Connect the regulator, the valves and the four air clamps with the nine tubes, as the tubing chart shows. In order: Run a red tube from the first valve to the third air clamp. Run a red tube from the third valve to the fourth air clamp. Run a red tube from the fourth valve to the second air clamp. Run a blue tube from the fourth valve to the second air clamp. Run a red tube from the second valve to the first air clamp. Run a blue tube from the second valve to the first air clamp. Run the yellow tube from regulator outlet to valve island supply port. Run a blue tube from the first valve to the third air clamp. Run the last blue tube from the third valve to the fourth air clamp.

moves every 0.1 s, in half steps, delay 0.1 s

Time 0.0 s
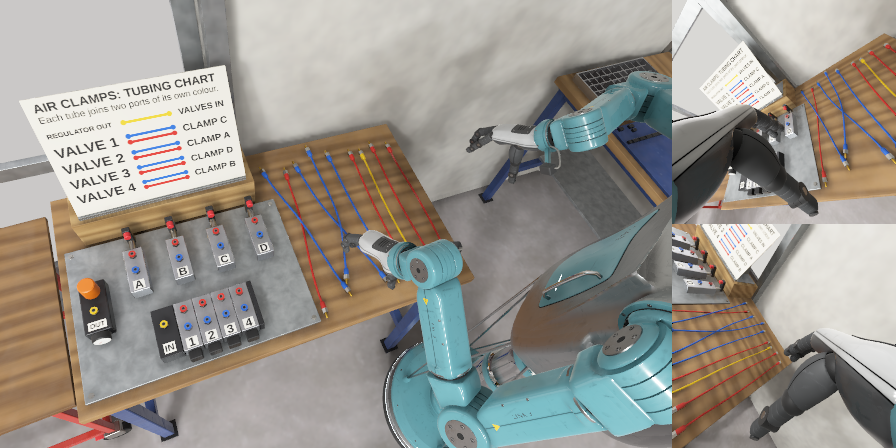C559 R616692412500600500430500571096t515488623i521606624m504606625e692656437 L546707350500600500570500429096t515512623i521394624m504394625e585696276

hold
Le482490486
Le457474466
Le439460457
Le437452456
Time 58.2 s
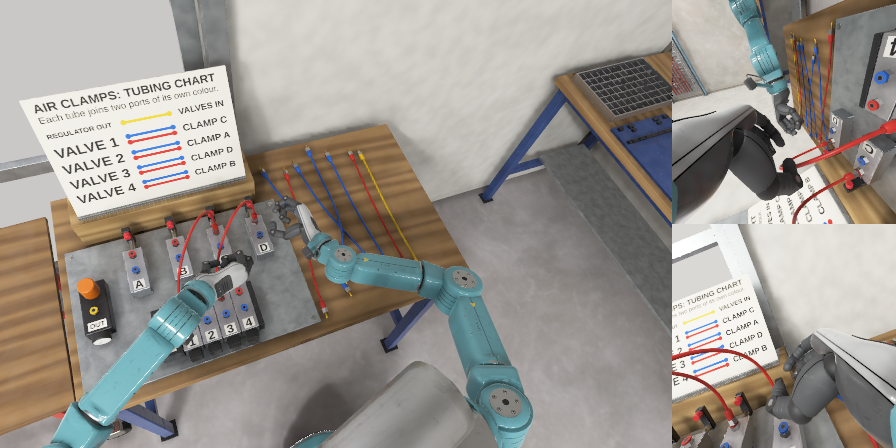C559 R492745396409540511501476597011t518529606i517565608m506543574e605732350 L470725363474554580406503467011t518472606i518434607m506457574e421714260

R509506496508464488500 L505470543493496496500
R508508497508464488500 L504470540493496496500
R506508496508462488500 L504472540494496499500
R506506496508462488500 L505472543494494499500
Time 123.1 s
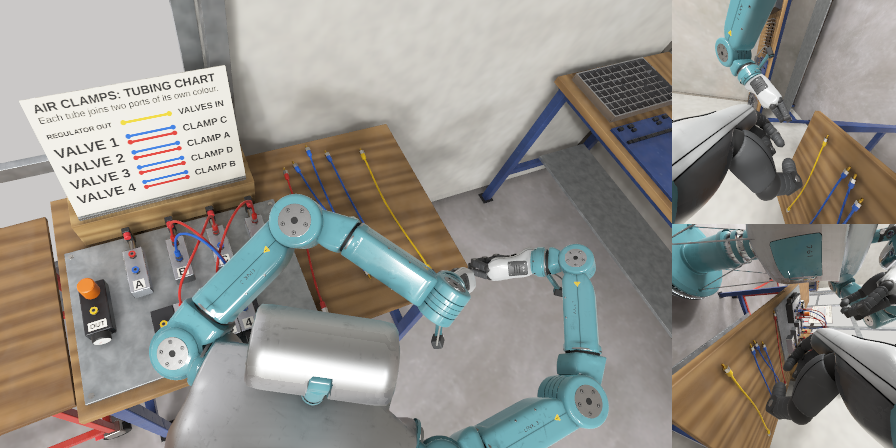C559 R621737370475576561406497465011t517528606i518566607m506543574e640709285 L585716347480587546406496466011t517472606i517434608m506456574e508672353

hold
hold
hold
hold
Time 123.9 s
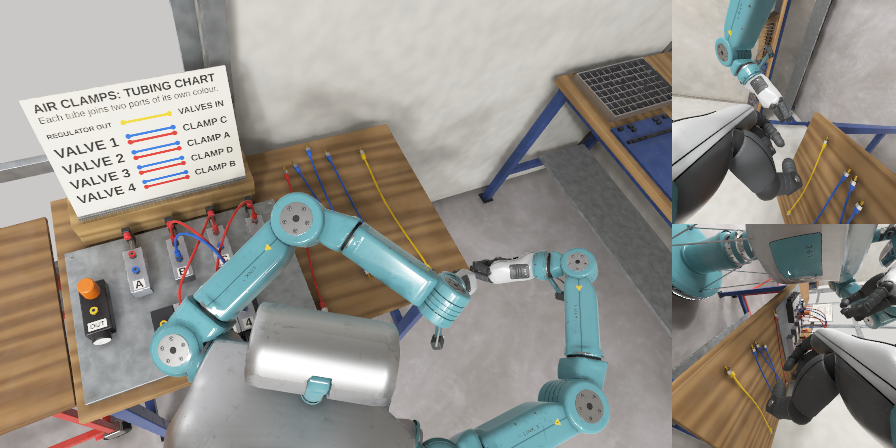C559 R617739369477579557406498466011t517528606i518566607m506543574e640709285 L582719351480586546406496467011t517472606i517434608m506456574e506672356

R426522496476500490500 L434542581
R422524494474500489500 L432544584
R423524492474500489500 L434544581e420520555
R425526493473500491500 L434542581e419522548
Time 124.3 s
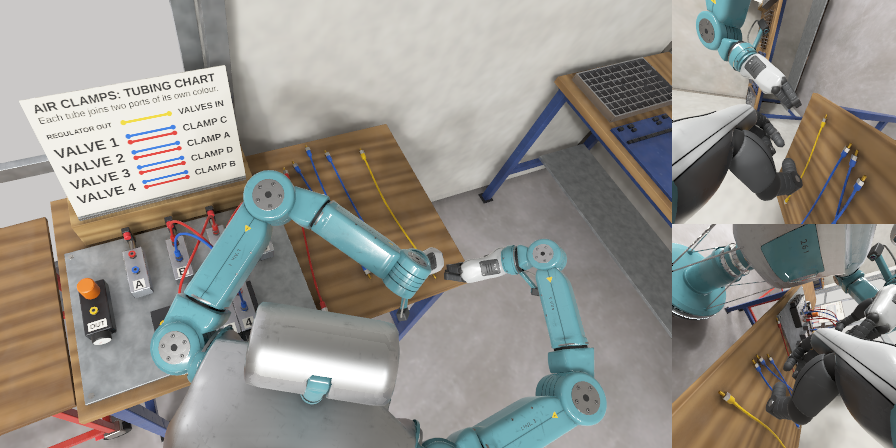C559 R603744367483589543406499466011t517528606i518566607m506543574e638708289 L569727366481587546406497467011t517472606i517434608m506456574e490677369

R424526495473500491500 L431542581e420526542
R424524495474500489500 L431544581e415532539
R424524495474500489500 L434544581e416532531
R423526492473500491500 L434542581e416530524
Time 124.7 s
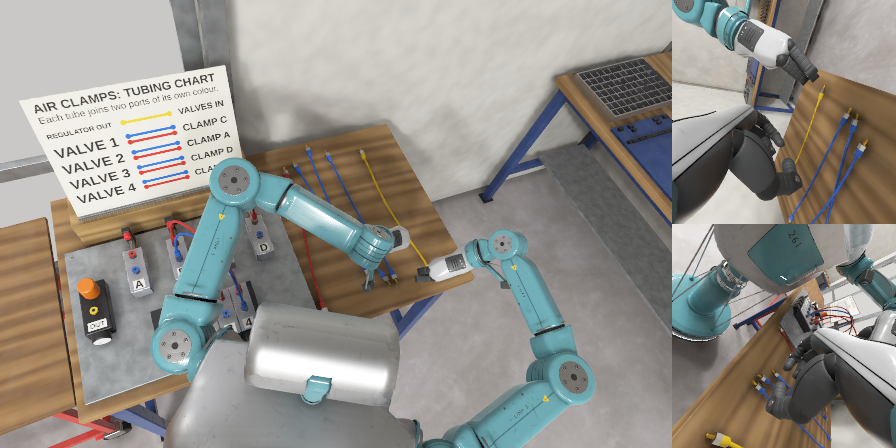C559 R587750365491596525406500467011t517528606i518566607m506543574e633706298 L555736384481587546406497467011t517472606i517434608m506456574e473684378

R425526493475500492500 L434542581
R424526495476500490500 L434542581
R424526495474500489500 L433544582
R424526495474500489500 L433542582
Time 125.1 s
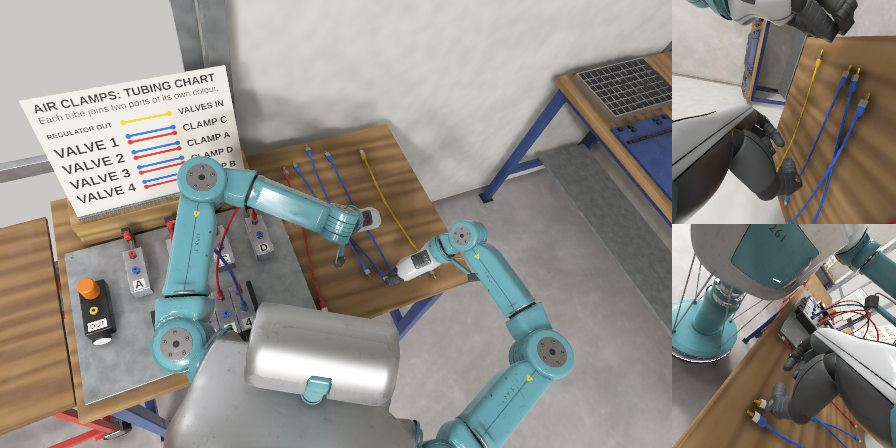C559 R572755363498600506406501467011t517528606i518566607m506543574e625706309 L541745401481587546406496467011t517472606i517434608m506456574e456691381

R424526495474500489500 L431542581e429530497
R425528493476500490500 L432544580500502500500e434524493
R425528493476500490500 L434542581e446526492
R424528495473500491500 L434542581e453526491
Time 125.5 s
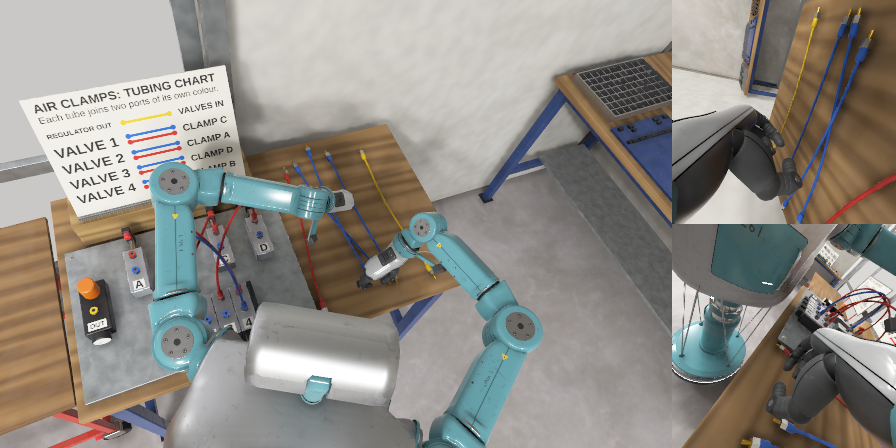C559 R554762361508599485406502466011t517528606i518566607m506543574e612708320 L525756420481587546405496468011t517472606i517434608m506456574e442697380

R422528494473500491500 L433544582e462522491
R422528494476500490500 L433544582
R425528493476500490500 L432542580
R425528493474500489500e407538528 L432542580
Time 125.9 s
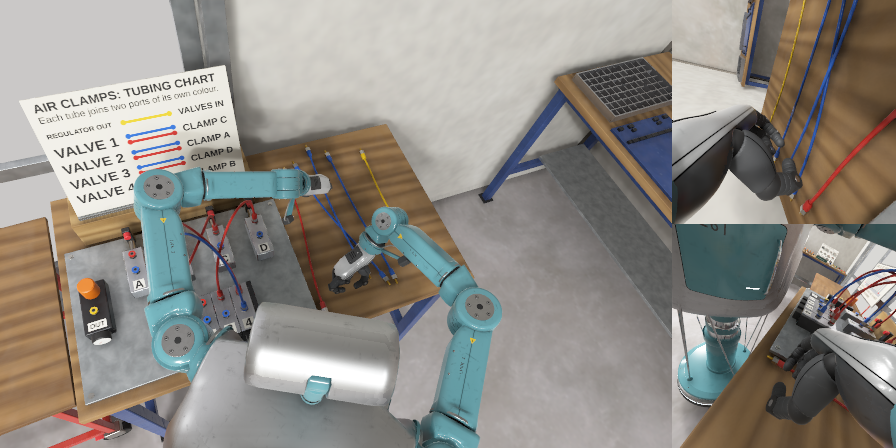C559 R540767359514594469406502466011t517528606i518566607m506543574e594712328 L512764435481587546405496468011t517472606i517434608m506456574e435702378

R424530495474500489500 L434542581
R429528495476500490500 L438540576
R454516497486502493500 L459522549
hold
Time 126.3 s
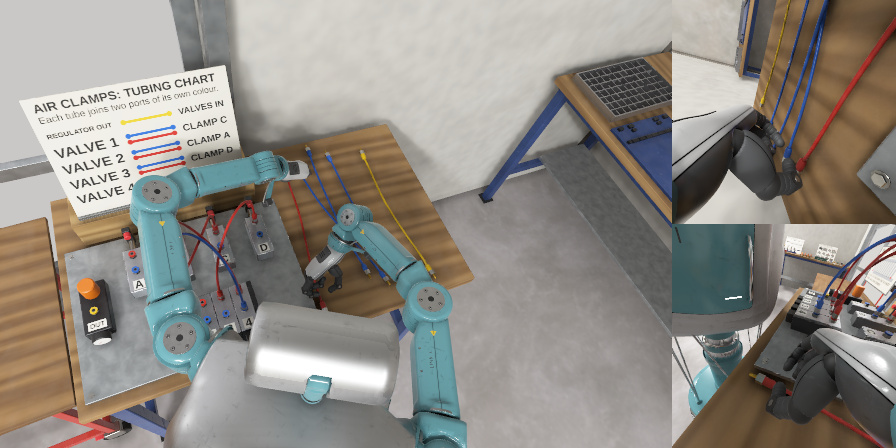C559 R526772357520586453406504466011t517528606i518566607m506543574e574719332 L499771450481587546405496467011t517472606i517434608m506456574e433706378

hold
L503500499
hold
hold
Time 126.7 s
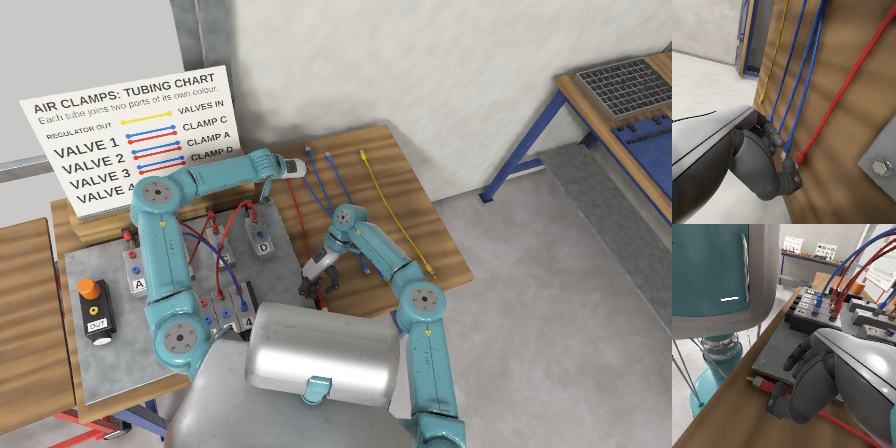C559 R526772357520586454406504466011t517528606i518566607m506543574e574719332 L500771450481587546405496468011t517472606i517434608m506456574e433706378

hold
L503502499
hold
L501500498
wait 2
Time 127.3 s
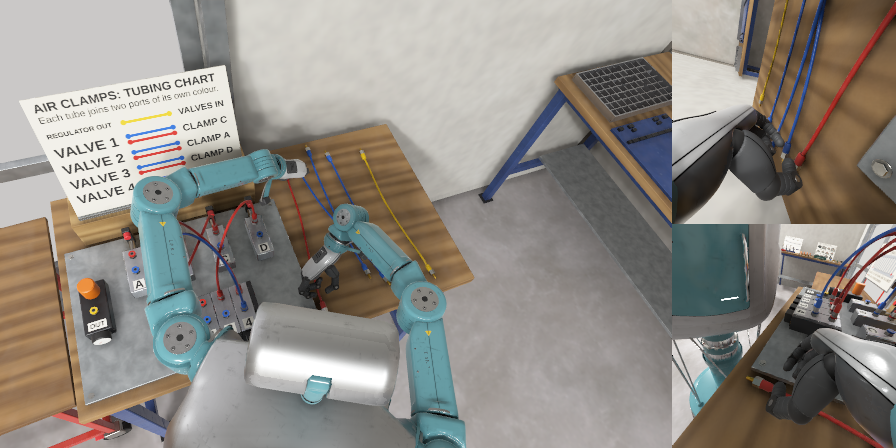C559 R526772357520586454406504466011t517528606i518566607m506543574e574719332 L500771450481587546405496468011t517472606i517434608m506456574e434706378

hold
R508518488 L497514514500502500500e510502503
R516534477500502500500e543530491 L493530526501506498500e517510506
R524538476e547536488 L495534527500506500500
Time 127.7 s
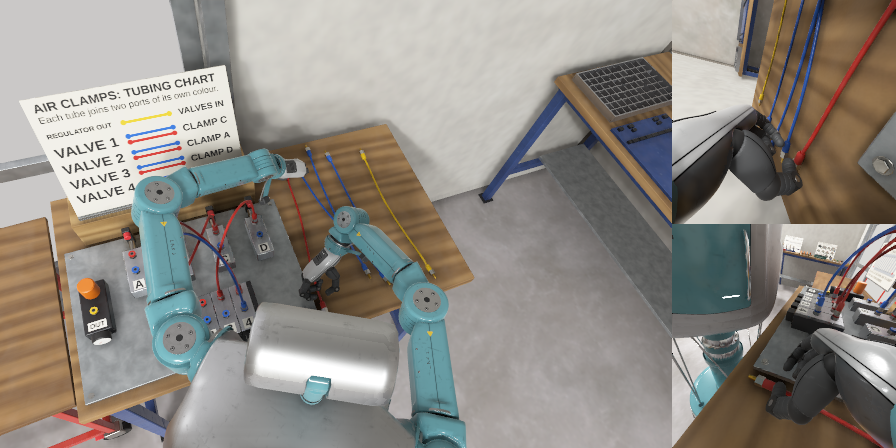C559 R528775355520586454406504467011t517528606i518566607m506543574e578721331 L499774453482587547405497469011t517472606i517434608m506456574e435707378

R524530483e537524490 L495528522502504501500
R522518493500502500500e522510493 L498518512
R521512502 L498512504500502500500
R523508507 L502508501
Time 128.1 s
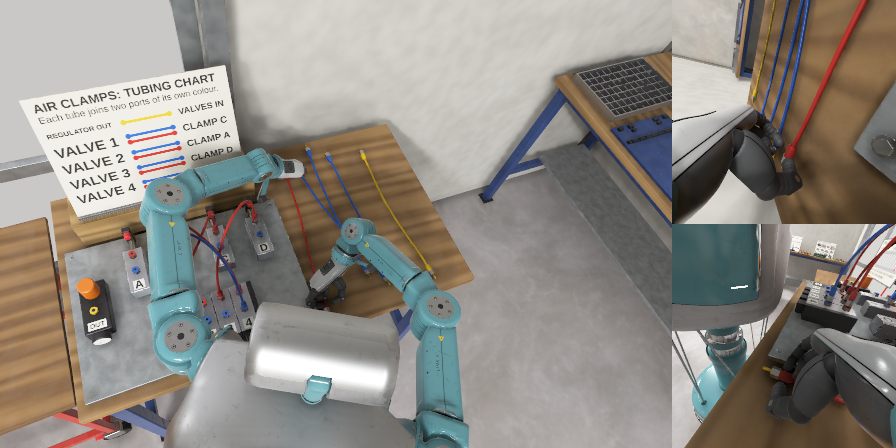C559 R533780353519587454405503468012t517528606i518566607m506544574e584725329 L499779456483586547404497472011t517472606i517434608m506456574e438710379

R523510507500500500500 L499508502
R510510503 L500508500
R498506499 L500508500
hold
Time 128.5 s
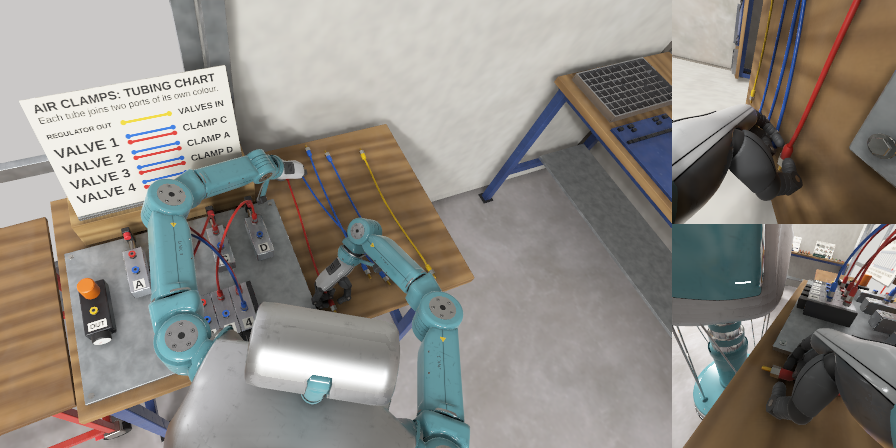C559 R535781354519587454405503468011t517528606i518566607m506543574e584725329 L499781456483586547404497472011t517472606i517434608m506456574e438711379

hold
hold
hold
R497500501500494500500 L498502499
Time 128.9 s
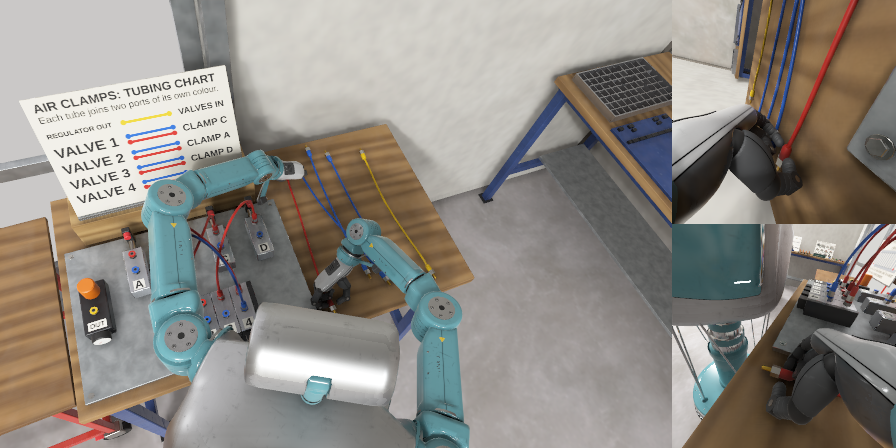C559 R535781354519587454405503468011t517528606i518565607m506543574e584725329 L499781456483586547404497472011t517472606i517434607m506456574e438711379

R496500500500490500500i499500501 L498502499500498500500i500500501
R496500498500492500500
R498504499t500503500i500498501 L498504499t500497500i500502500
R498506499t500505500i500495500 L498508499t500495500i500505500
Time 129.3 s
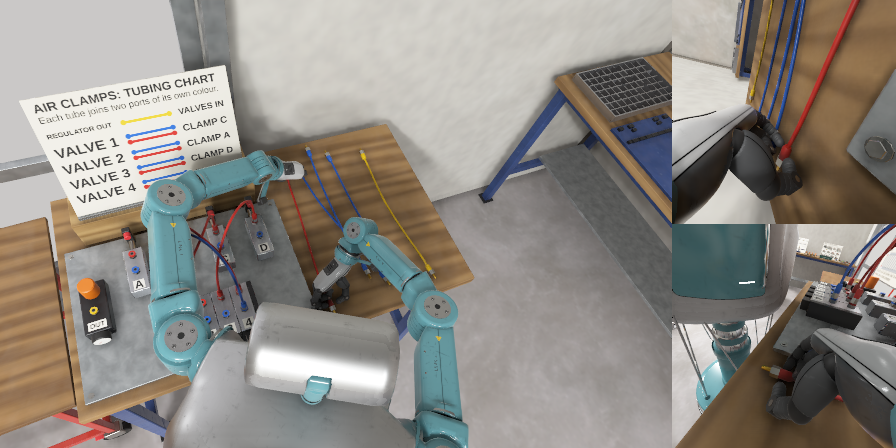C559 R534781354521587455407503463010t517529606i518564608m506543574e582725329 L499781455483586547404497471011t517471606i517434608m506456574e438711379

R500508500 Li501505500
Ri500495500
Rt500502500i500500501 Li500505501
Rt500502500 L497508501t500499500
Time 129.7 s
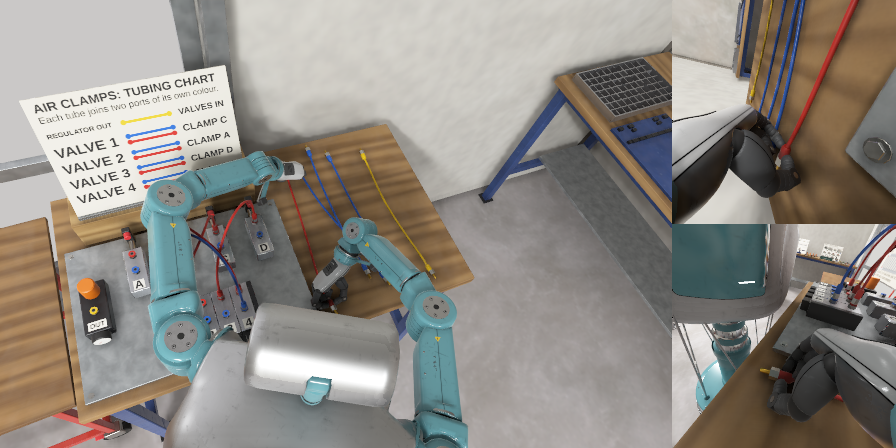C559 R534781354520587455407503463004t518533607i518560607m506543574e581725329 L499781455483586547404497471004t517467606i518439607m506456574e438711379

Rt500499500i500500501 Lt500498500i500505500
Rt500505497i501493497m500500499 Lt500502500i500501500
R502504501t502513493i503486493m500500497 L496506500t501494496i501507496m500500498
R502492501t503519489i504481489 L496494498t502486492i503513492m500500497
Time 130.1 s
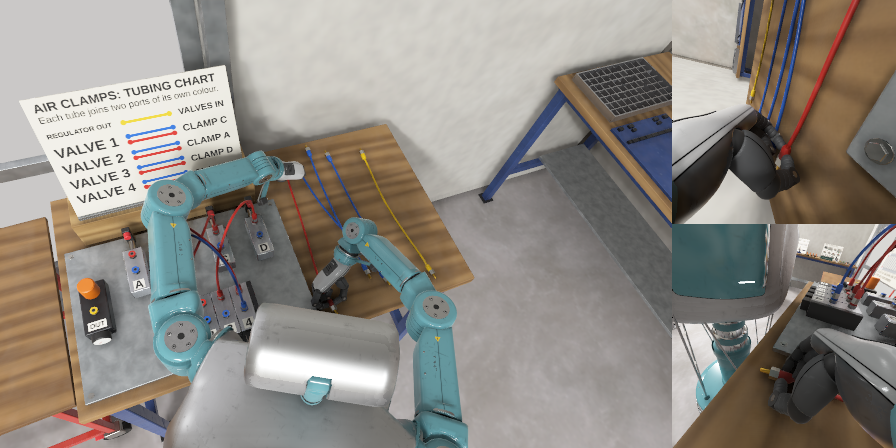C559 R534782354521587455407503463001t518534606i520558606m506543573e581725329 L499781455483586547404497471003t517467606i518441607m506456574e438711379

R501476503m500500497 L499480497t503481489i504517489m500500497
R499464502t502515492i499486493m500500497 L501466498t502484491i503515491m500500497
R499466502t502511494i501490495m500500497 L502464496t502487493i501513493m500500497
R499480502t501507496i501493497m500500497 L501478498t501492496i501509496m500500497
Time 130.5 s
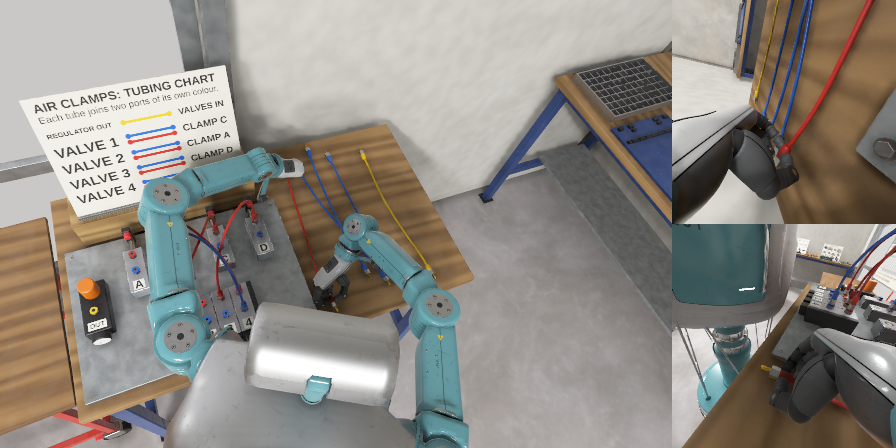C559 R534776354521587455407503463000t518535606i519557607m506543569e583722330 L499775455483586547404497471001t518465605i518442607m506456570e436708379

R499492502m500500497 Lt501493497i502508496m500500497
Rt501508496m500500497 Lm500500497
L500500500m500500497
Rm500500497
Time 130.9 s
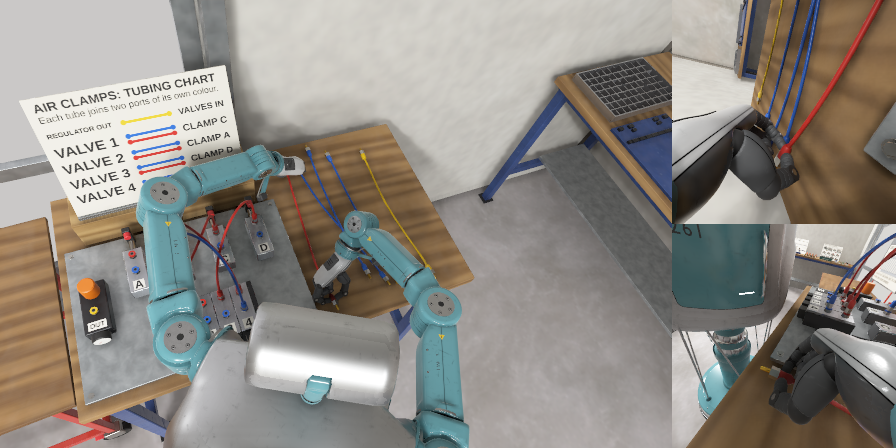C559 R534775354521587455407503463001t518534606i519557607m506544566e583722330 L499774455483586547404497471001t518465606i519442608m506456566e436708379

R504488505507502499500 L504486497498496495500m500500497
R515458514521504502500 L508460493495486484500
R525436522534508504500m500501499 L514436487493478474500
R530432525538510504500e577456481 L517430484491476469500m500499499
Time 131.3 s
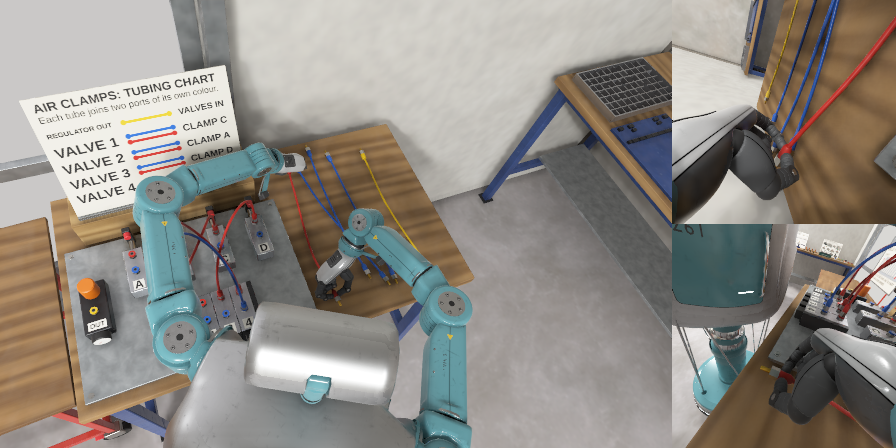C559 R538766358518594470406508468001t518534606i519557607m506544563e591716329 L501765453490590542409508460001t518465606i519442608m506456563e433706378

R534436526538510504500 L518436482491476469500e478480491
R535444532537510503500 L519440481491476469500e477478488
R539450534536510505500 L523442478491476469500e480486490
R541454534537508506500 L523446478491476470500t501491495i501510494
